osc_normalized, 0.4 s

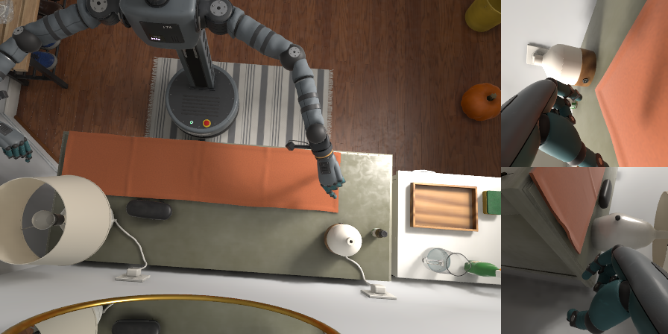R 545 -473 77, 64 -16 -75, 25 97 0, 31, tips 15 15 125, 15 78 125, 6 44 74, -10 40 66, -22 39 59. L 550 610 62, 9 56 -82, -99 -2 -12, 68, tips 15 10 124, 15 -103 125, 6 -44 75, -10 -40 66, -21 -39 59. Camera 697 312 1259, -14 1 -99, -7 100 2

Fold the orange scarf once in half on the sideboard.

[0.000, 0.000, 0.000, 0.000, 0.000, 0.000, 0.34, 0.000, 0.000, 0.000, 0.000, 0.000, 0.000, 0.000, 0.000, 0.000, 0.000, 0.000, 0.000, 0.000, 0.000, 0.000, 0.003, 0.025, -0.013, -0.255, -0.185, 0.295, -0.25, 0.000, -0.027, 0.006, 0.001, 0.038, 0.005, 0.000, 0.000, 0.000, 0.000, 0.000, 0.000, 0.000, 0.000, 0.000]
